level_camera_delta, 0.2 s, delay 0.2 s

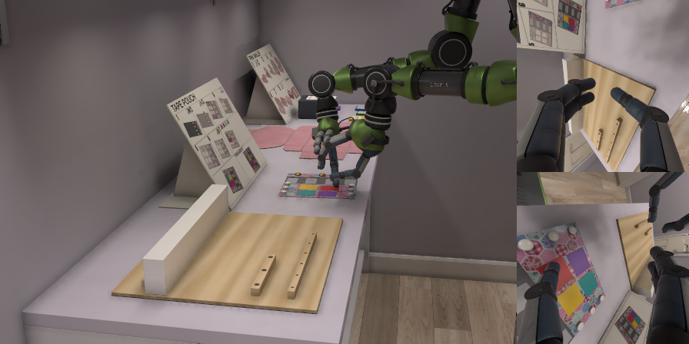R 171 485 1620, -8 60 -80, -32 -77 -55, 126, tips 0 -73 147, 12 74 147, -12 74 147. L 153 438 1438, -73 67 13, 66 74 -12, 22, tips 0 20 145, 12 -19 147, -12 -19 147. Base. Camera 562, -1 29 96, 100 3 0

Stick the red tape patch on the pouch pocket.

R497501487499500501499t500498498i500500499m500499500 L500500500500500500499t500500500i500500499m500501500 B500500500
